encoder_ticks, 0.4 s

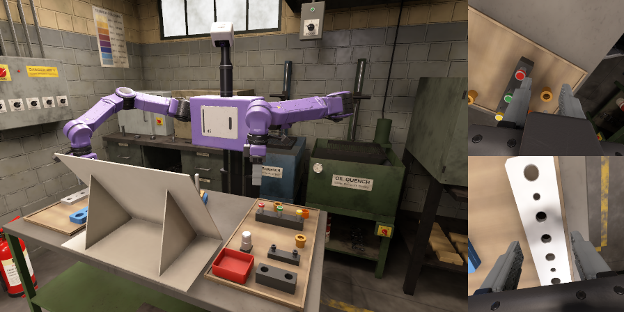R joints 116 48 46 80 88 84 -7, 573 -358 54, -1 0 -100, 6 -100 0, 66. L joints 142 73 44 122 -44 -103 7, 418 308 135, 1 -1 -100, -93 -38 0, 40. Torso joints 780. Base. Camera 1122 577 453, -85 -43 -30, -45 89 -1
3363,2599,2577,2955,3047,3008,1969,66,3659,2875,2544,3437,1545,873,2133,40,780,0,0,2048

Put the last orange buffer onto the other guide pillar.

3363,2599,2577,2955,3047,3008,1969,66,3688,3153,2526,3430,1475,668,2055,40,780,0,0,2048
